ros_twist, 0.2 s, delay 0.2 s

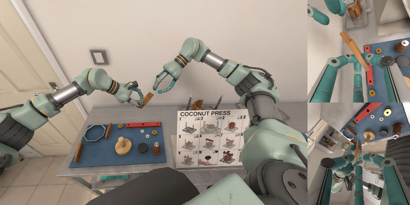R 526 -244 312, 2 71 -71, -100 3 0, 24, tips 0 -20 147, 17 10 147, -18 11 147. L 536 -157 248, -3 -71 -71, -100 3 0, 7, tips 0 16 146, 7 -6 144, -6 -6 144. Base. Head -24 41. Camera 104 -37 634, 68 -30 -67, -41 -91 0

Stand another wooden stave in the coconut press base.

right_twist: {linear: {x: 0.006, y: 0.072, z: -0.076}, angular: {x: 0.11, y: -0.17, z: 0.20}}
right_gripper: {position: 0.024}
right_thumb: {thumb_x: 0.000, thumb_y: 0.000, thumb_z: 0.000}
right_index: {index_x: 0.000, index_y: 0.000, index_z: 0.000}
right_middle: {middle_x: 0.000, middle_y: 0.000, middle_z: 0.000}
left_twist: {linear: {x: 0.000, y: 0.000, z: 0.000}, angular: {x: 0.00, y: 0.00, z: 0.00}}
left_gripper: {position: 0.000}
left_thumb: {thumb_x: 0.000, thumb_y: 0.000, thumb_z: 0.000}
left_index: {index_x: 0.000, index_y: 0.000, index_z: 0.000}
left_middle: {middle_x: 0.000, middle_y: 0.000, middle_z: 0.000}
cmd_vel: {linear: {x: 0.000, y: 0.000}, angular: {z: 0.00}}
head: {pan: 0.00, tilt: 0.00}
